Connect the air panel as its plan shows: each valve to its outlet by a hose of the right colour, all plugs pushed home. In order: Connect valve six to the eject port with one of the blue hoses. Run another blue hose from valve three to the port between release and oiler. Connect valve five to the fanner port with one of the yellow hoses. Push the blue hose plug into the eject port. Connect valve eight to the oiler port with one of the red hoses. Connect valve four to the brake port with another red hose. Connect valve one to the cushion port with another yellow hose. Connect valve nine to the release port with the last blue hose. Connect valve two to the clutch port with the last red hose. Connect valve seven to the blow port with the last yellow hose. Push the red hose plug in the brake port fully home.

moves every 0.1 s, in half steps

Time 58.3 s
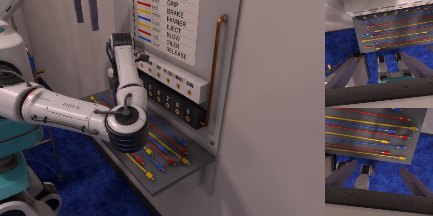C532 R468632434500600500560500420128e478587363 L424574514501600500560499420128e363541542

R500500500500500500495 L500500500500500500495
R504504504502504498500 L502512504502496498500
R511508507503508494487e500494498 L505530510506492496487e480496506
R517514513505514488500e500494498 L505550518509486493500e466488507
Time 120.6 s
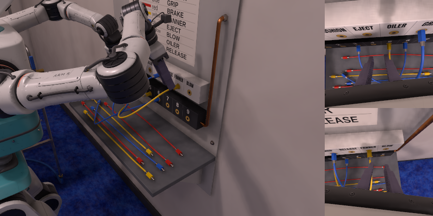C532 R503607451539591516537500407031e477559367 L466629503528593525568499426031e389560531

R505510467498534502495 L463494533500482500494
R508510469498536502500e498492500 L461494533500482502500
R508510469498536502500 L459496534500482502500
R508510469500536502505 L459496534500480500500
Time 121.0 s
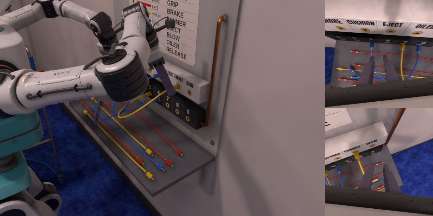C532 R505609444540592504510500401026e477558367 L457628511524593529577499437025e384559537

R506512471500534500500 L460498531500480500500
R506512473500532500500 L462498527500482502500
R504514476500530502500 L464498525500482502500
R500516480500526502500 L464502521500482500500
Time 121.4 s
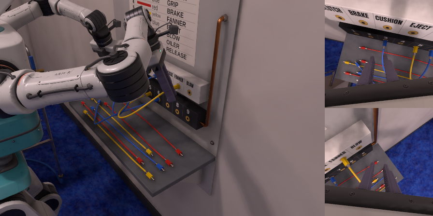C532 R506612438539592495486500401026e477559367 L449627517520593532586499448025e378558541

R499516482500524502500 L463506519502484500503
R499518482500526500500 L465512519502484500500
R501522484500526500500 L467518517500484502500
R499526484500526500500 L467526517500482502500
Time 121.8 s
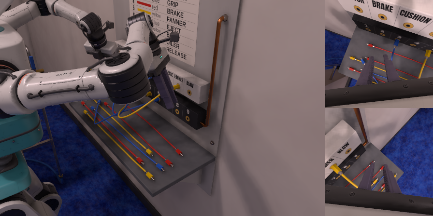C532 R505616435537592487466501406026e478560368 L442631521516592535591500460028e374559544

R499528484500526500500 L465530515500482500495
R497530484502526500500 L465536517500482500500
R497532486502526500500 L465540517500482500500e487512511
R499538486500526500500 L465544515500480500505e489514511
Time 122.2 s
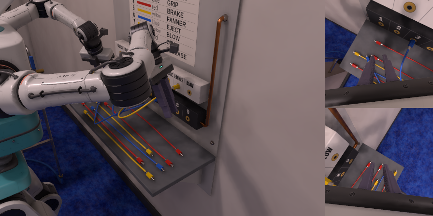C532 R505624431534592481448501415026e478562369 L434639524511592537596499473023e371562547

R499538488502528500500 L467548515500480500500e491520511
R497540488502528500500 L465552515498480502500
R497540488502528500500 L465554515498480502500
R497542488502528500500 L465556515500480500500
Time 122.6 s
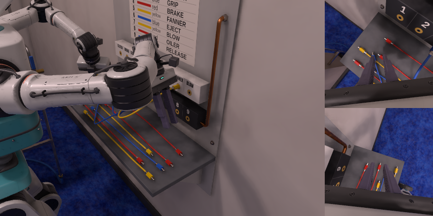C532 R504633429529592475430503428026e479565370 L426651528504593537599500489023e369567550

R497542490502526500500 L467556515500480500503
R498534494502520500500 L475546510500484500500
R498524498500514498500 L485532507500490500500
L490516503
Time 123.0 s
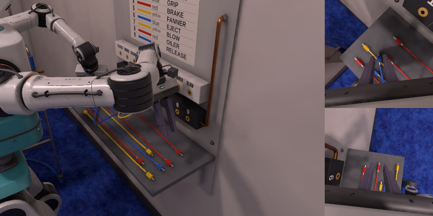C532 R503639427526592471421503439026e480569372 L421660530500593538600500499026e367572551

R500502500 L498504500500498500503
L500500500500500500496
L500500500500500500500
hold
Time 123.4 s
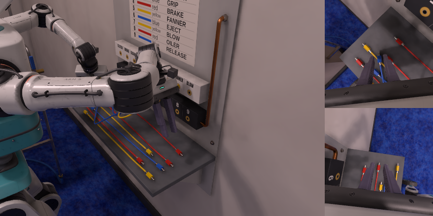C532 R504639427526592471421503439026e480569372 L421660530500593538600500500023e367573551

L500498500500500500506
hold
hold
hold
L500510500
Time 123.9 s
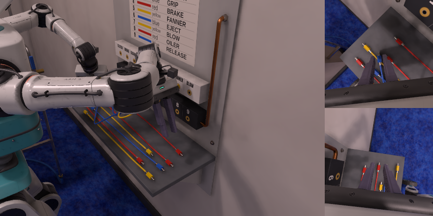C532 R504639427526592472421503439026e480569372 L421660530500593538600500500022e367573551

L502522500
L500526498
L500522498
L500522500
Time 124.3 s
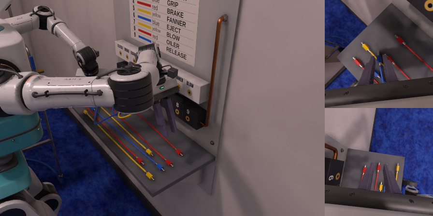C532 R504639427526592472421503439026e480569372 L421665530500593538600500500022e368575551

L500524500
L500524500
L500522500
L500516500
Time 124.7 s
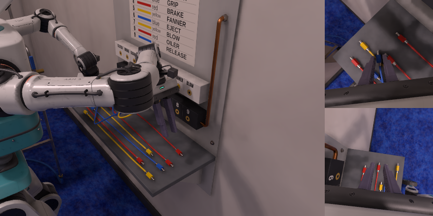C532 R504639427526592472421503439026e480569372 L421670530500593538600500500022e369578550

L500510500
L500506500
hold
hold
L500500500500500500478
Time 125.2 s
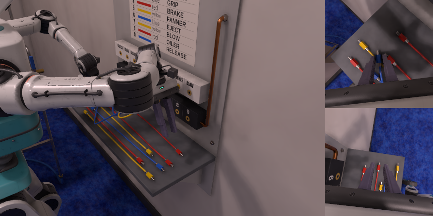C532 R504639427526592472421503439026e480569372 L421671530500593538600500500022e369579550

hold
hold
hold
hold
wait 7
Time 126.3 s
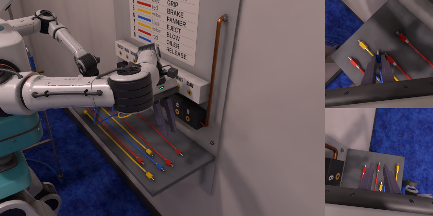C532 R504639427526592472421503439026e480569372 L421671530500593538600500500014e369579550

L500482498
L500462494
L501442490500502500500
L505430490500504500500
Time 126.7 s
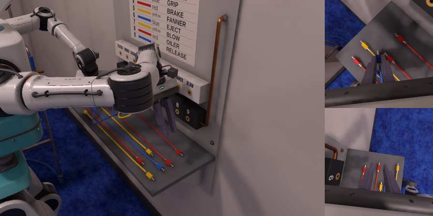C532 R504639427526592471421503439026e480569372 L421664529501593538600499499014e368575551

L507426489500506500500e496454498
L511426489498508502500
L517424487500512502500
L523422484500516500500
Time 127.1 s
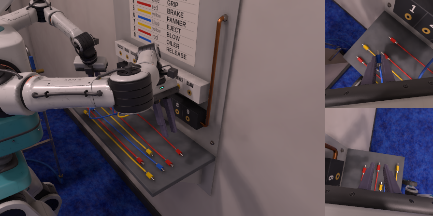C532 R504639427526592471421503439026e480569372 L424647526503593537600500492014e368566550

L527424482500520500500
L529430482500524500500
L531436481500524500500
L530444479500524500500
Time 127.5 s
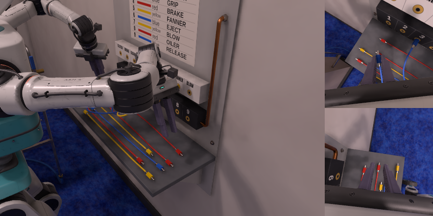C532 R504639427526592471421503439026e480569372 L430631522510593536597500475014e368558548

L536452477500528500500
L542456474500530500500
L548460470500532500500
L554460469500534498500
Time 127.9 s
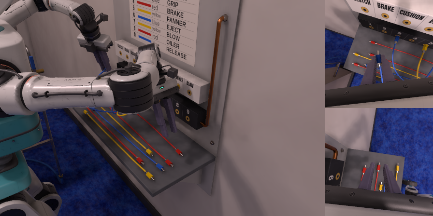C532 R504639427526592471421503439026e480569372 L439621516517593533589500453014e372554544

L560464471500534498500
L562472473500534500500
L562480475500532500500
L563488481500530498500
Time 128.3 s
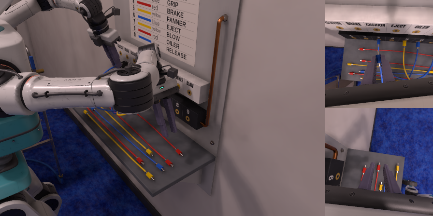C532 R504639427526592471421503439026e480569372 L452614510525593527574500432014e378553539

L565498491500526498500
L566506501500520498500
L557510505500514498500
L539510507500510498500
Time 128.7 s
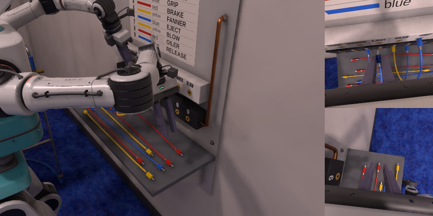C532 R504639427526592471421503439026e480569372 L466615509529593523562500421014e385555534

R500500500 L520506504
L506502502
hold
hold
L500500502
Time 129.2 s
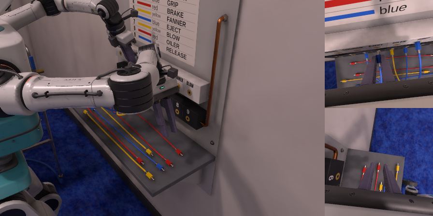C532 R504639427526592472421503439026e480569372 L469616509530593522560499420014e385556534

L504500506
L507500507
L504500506
L502500504
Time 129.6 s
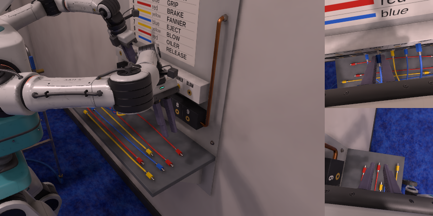C532 R504639427526592472421503439026e480569372 L470616511530593522560499420014e386557534

L502500504
L504500504
L504500502
L504500502
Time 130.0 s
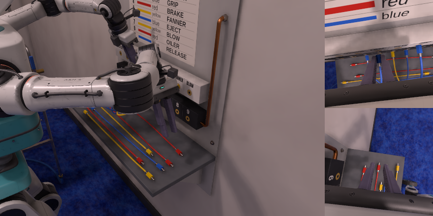C532 R504639427526592472421503439026e480569372 L470616511530593522560499420014e386557534

hold
hold
L500498502
L502498504
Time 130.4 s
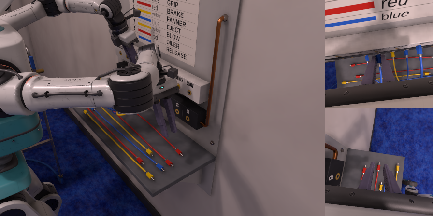C532 R504639427526592472421503439026e480569372 L471616511530593522560499420014e386557534

L507498507502500498500
L509498509
L511498511
L511498511
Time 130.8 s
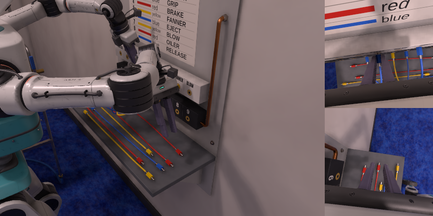C532 R504639427526592472421504439026e480569372 L472616512530593522560499420014e386557533

L513498513504500496500
L515498515
L517498517
L517498517504498496500
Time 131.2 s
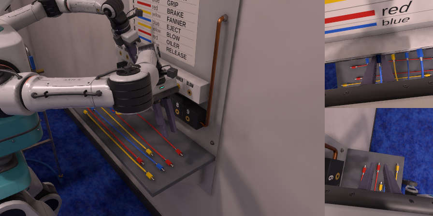C532 R503639427526592472421504439026e480569372 L473616513530593522559500419014e387557533

L519498516
L522498518
hold
hold
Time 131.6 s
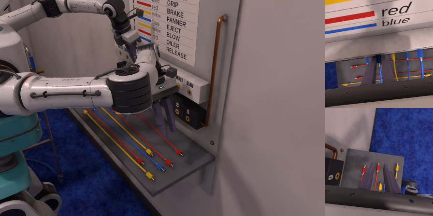C532 R503639427527592472421504439026e480569372 L473616513529593522560500420014e388558532

L515498515
L511498511503500494500
L504498506502500496500
L500496502
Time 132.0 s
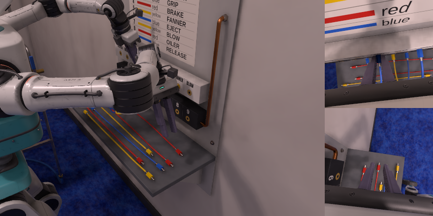C532 R504639427526592472421504439026e480569372 L473616513531593522560500420014e387557533

L496496498500500500500
L492496495
hold
L491496493
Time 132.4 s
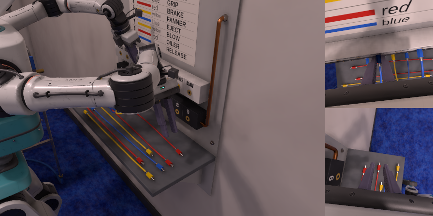C532 R504640427526592471421503439026e480569372 L473616513531592523560500420014e387557533

hold
hold
L494496497498500502514
L496496498
hold
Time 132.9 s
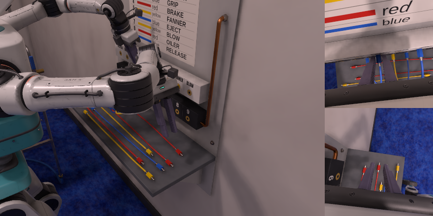C532 R504639427526592472421503439026e480569372 L473616513531593522559499420028e387557533

L496494496
L491480493
L485462487
L479456486500498500500
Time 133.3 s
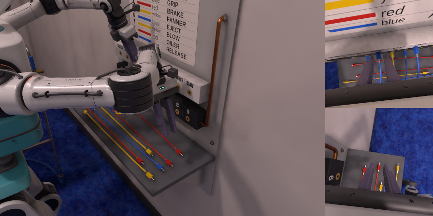C532 R504639427526592472421503439026e480569372 L470610511531593522560499420028e386555533

L473462486500496502500
L467474495498490502500
L462486505496482504503e482480505
Re498490500 L457494514495472506500
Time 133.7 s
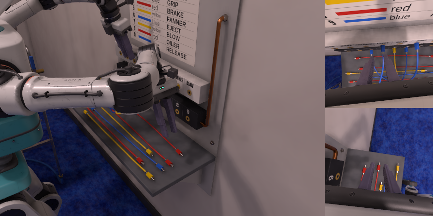C532 R504640427526592472421503439026e480569372 L462605511526594524568500427028e383550534

L453494520495466506500
L452496524495466506500
L456498526494464504495
L462500521492466505500
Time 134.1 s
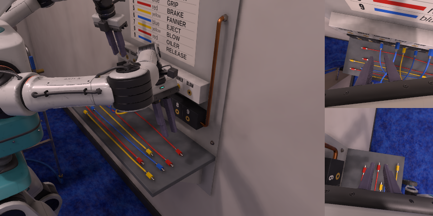C532 R504639427526592472421504439026e480568372 L452604516516595525585499448031e378549536

L465502517492470505500
L469506517494472502505
L471510516496472502500
L471516516494472502500
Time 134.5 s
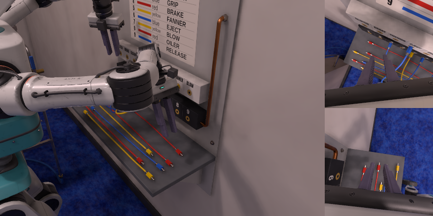C532 R504639427526592472421503439026e480568372 L446605520509597523595499468026e375549539

L471520516494472500500
L473524516496472500500
L475528514496472502500
L477530514494470502503
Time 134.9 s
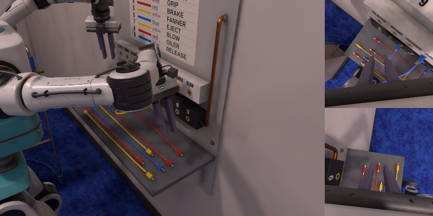C532 R504639427526592472421503439026e480568372 L440611523503598521599499490026e372552543

L477534514494470500500
L477536514496472500500
L479538512496472500500
L483540509496470500495
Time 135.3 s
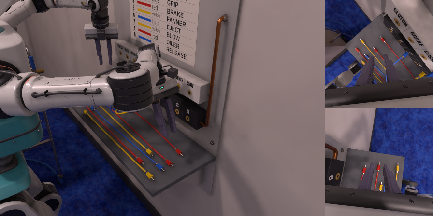C532 R504639427526592472421503439026e480568372 L435619526498598518599499513029e369556546

L483542509496472500500
L485542507496472498500
R500504500 L487542507496472498500
R500520500 L489546507494468498500e491516511
